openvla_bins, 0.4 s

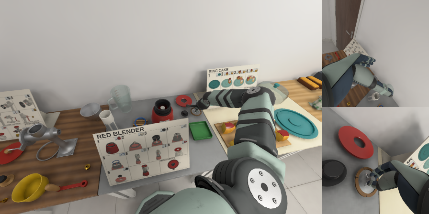R 267 22 880, 0 65 76, 31 -72 62, 9, tips 12 29 105, 20 51 105, 5 51 106, -8 36 46. L -440 -126 130, 41 -42 81, 90 2 -44, 81, tips 13 10 103, 18 -89 104, 3 -89 105, -11 -90 102. Base. Head -28 49. Camera 708, 0 -66 -75

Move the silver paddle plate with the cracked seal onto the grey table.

127 128 128 128 128 128 45 126 114 132 129 135 129 128 135 130 128 128 128 128 128 128 128 128 128 255 128 128 128 128 128 128 128 128 128 128 128 128 128 128 128 128 128
